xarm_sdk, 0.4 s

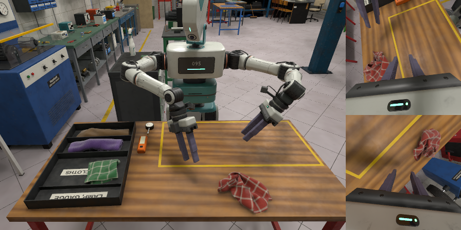R 667 -56 932, 42 25 -87, 65 59 48, 50. L 559 188 963, 0 -58 -82, -99 14 -9, 40. Base. Camera 1299 -106 1535, -85 -2 -53, -1 100 -2
right.set_servo_cartesian([667.4, -56.5, 932.0, 151.3, 4.9, 129.8])
right.set_gripper_position(335)
left.set_servo_cartesian([558.9, 187.9, 962.8, -173.5, -34.6, -101.5])
left.set_gripper_position(266)
base.move(0.0, 0.0, 0.0)

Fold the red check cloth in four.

right.set_servo_cartesian([685.5, -0.6, 919.8, 146.2, 2.2, 124.3])
left.set_servo_cartesian([558.9, 187.7, 962.3, -173.5, -34.6, -101.5])
base.move(-0.1, 0.0, 0.0)
